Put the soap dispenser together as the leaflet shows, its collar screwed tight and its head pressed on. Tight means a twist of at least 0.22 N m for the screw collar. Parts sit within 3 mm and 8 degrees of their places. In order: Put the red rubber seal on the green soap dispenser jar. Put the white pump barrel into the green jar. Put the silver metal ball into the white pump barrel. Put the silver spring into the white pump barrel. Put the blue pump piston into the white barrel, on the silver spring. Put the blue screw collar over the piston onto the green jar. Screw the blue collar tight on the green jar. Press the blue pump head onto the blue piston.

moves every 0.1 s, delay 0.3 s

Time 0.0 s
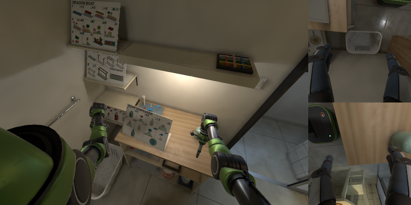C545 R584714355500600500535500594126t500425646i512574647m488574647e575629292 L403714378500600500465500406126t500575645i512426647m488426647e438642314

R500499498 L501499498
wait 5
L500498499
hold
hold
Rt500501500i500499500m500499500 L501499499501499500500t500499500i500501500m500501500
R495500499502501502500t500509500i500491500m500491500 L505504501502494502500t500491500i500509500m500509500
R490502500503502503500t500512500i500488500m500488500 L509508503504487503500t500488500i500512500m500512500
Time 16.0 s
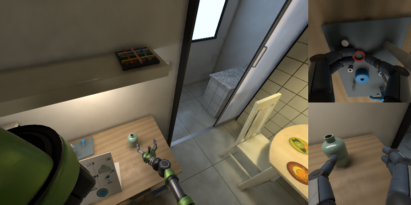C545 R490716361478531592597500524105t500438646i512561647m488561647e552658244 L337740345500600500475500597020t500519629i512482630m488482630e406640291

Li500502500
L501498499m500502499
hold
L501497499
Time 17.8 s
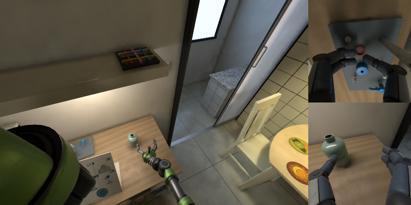C545 R490716361478531592597500524105t500438646i512561647m488561647e552658244 L338735345500600500475500597013t500516629i512485631m488485630e411644288

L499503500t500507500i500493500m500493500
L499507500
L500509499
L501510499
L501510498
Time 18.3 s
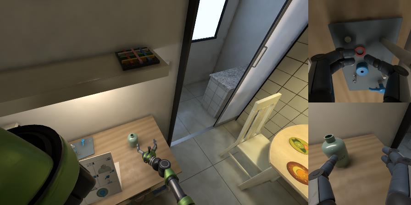C545 R490716361478531593597500524105t500438646i512561647m488561647e552658244 L337735345500600500475500597023t500521629i512481631m488481630e410643289

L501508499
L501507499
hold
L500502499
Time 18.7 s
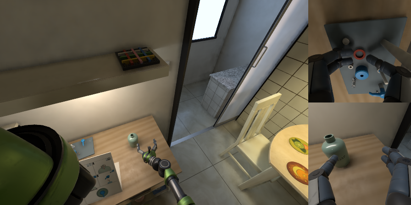C545 R490716361478531592597500524105t500438646i512561647m488561647e552658244 L337739345500600500475500597027t500523629i512478631m488478630e408641290

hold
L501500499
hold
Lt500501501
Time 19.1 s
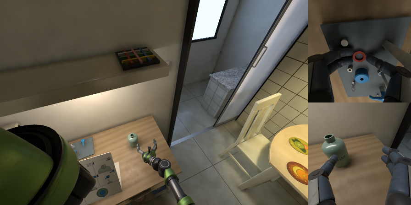C545 R490716361478531592597500524105t500438646i512561647m488561647e552658244 L337740345500600500475500597027t500523629i512478631m488478630e406639291

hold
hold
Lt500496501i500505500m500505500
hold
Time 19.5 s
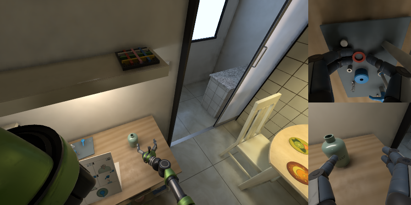C545 R490716361478531593597500524105t500438646i512561647m488561647e552658244 L337741346500600500475500597027t500522629i512478631m488478630e406639292

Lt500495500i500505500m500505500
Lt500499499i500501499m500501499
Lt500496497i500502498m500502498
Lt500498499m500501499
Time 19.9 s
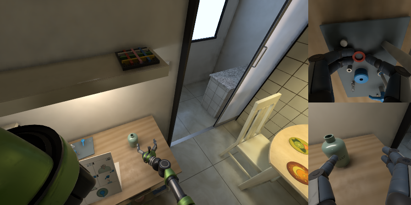C545 R490716361478531592597500524105t500438646i512561647m488561647e552658244 L337740346500600500475500597020t500519630i512482631m488482631e406639292

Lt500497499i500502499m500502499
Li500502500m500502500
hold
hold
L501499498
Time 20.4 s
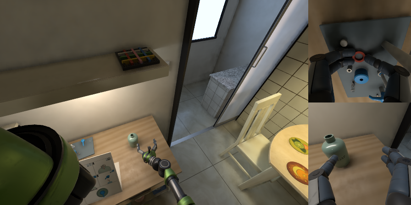C545 R490716361478531593597500524105t500438646i512561647m488561647e552658244 L337741346500600500475500597019t500518628i512483630m488482630e406639292

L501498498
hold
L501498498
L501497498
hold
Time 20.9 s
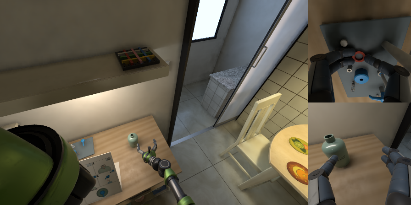C545 R490716361478531592597500524105t500438646i512561647m488561647e552658244 L337741346500600500475500597019t500518628i512483630m488482630e406639292

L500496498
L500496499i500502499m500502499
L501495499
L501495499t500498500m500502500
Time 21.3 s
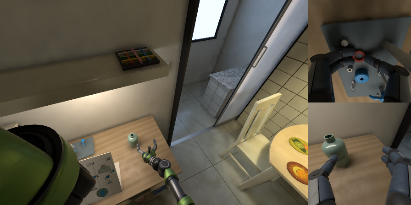C545 R490716361478531593597500524105t500438646i512561647m488561647e552658244 L337740345500600500475500597017t500517628i512483630m488483630e407640291

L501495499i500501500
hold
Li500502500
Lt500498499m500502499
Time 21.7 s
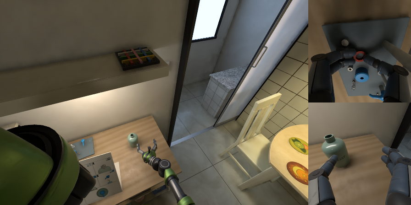C545 R490716361478531592597500524105t500438646i512561647m488561647e552658244 L337739345500600500475500597015t500516628i512484630m488484630e407640291

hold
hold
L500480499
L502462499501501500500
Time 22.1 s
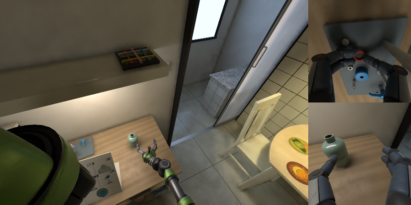C545 R490716361478531593597500524105t500438646i512561647m488561647e552658244 L337739345500600500475500597014t500516628i512485630m488484630e408641290

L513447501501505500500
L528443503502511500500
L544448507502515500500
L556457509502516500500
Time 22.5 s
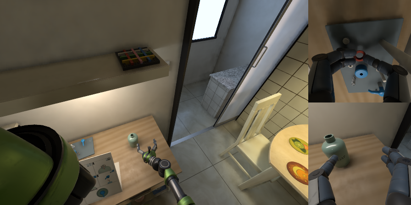C545 R490716361478531592597500523105t500438646i512561647m488561647e552658244 L337733345500600500475500597014t500516628i512485630m488485630e413645287

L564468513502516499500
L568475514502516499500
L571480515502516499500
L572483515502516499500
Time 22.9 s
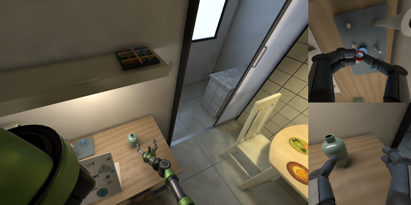C545 R490716361478531593597500523105t500438646i512561647m488561647e552658244 L347719348499600502488498599014t500516628i512485630m488485630e423651283

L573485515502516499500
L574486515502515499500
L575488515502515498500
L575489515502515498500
